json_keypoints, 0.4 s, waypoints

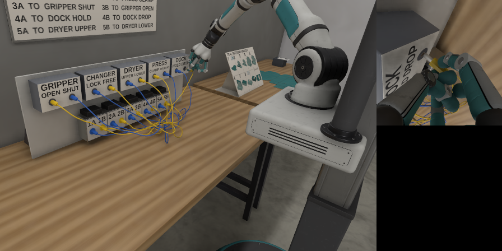R 722 -285 232, 45 17 -88, -81 50 -31, 30, tips 0 29 98, 10 -4 145, 16 22 108, -11 6 145, 15 5 119. Base. Camera -81 857 593, 51 -74 -45, -80 -60 9
{"arm": {"points": [668.0, -305.8, 336.8, 742.0, -297.4, 239.4, 701.9, -272.4, 223.8], "thumb": [0.0, 28.5, 98.5], "index": [10.3, -4.2, 145.2], "middle": [15.7, 22.1, 108.1], "ring": [-11.4, 6.4, 145.4], "little": [14.7, 4.8, 118.6]}, "base": [0.0, 0.0, 0.000]}

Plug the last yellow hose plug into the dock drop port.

{"arm": {"points": [675.0, -306.1, 336.8, 742.8, -293.6, 237.1, 714.6, -276.2, 226.2], "thumb": [0.0, 27.9, 100.4], "index": [-6.1, 3.3, 133.4], "middle": [15.6, 22.2, 108.2], "ring": [4.2, -5.8, 133.1], "little": [16.5, 5.1, 116.1]}, "base": [0.0, 0.3, 0.000]}
